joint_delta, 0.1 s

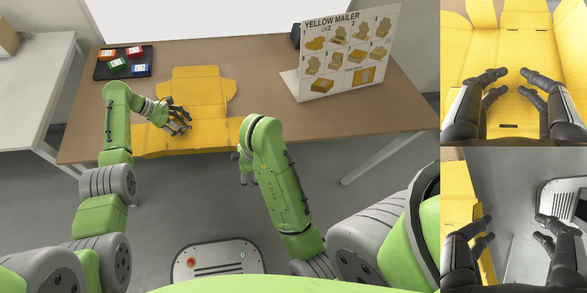R joints -16 -48 71 96 119 146 -40, 362 -127 809, 15 0 -99, -99 5 -15, 73, tips 18 -44 147, 18 44 146, -18 44 147, -18 -44 147. L joints 4 15 44 32 84 -117 34, 584 57 769, -2 -71 -71, -100 5 -2, 20, tips 19 18 146, 18 -18 147, -18 -18 146, -18 16 146. Torso joints 604. Base. Camera 92 -9 1434, 50 -7 -87, -13 -99 0

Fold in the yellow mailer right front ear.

R547512435523549443500499t500500500i500499500m500500500r500500500 L498515475486494508487501t500500500i500500500m500482504r500506502 T499 B500500500
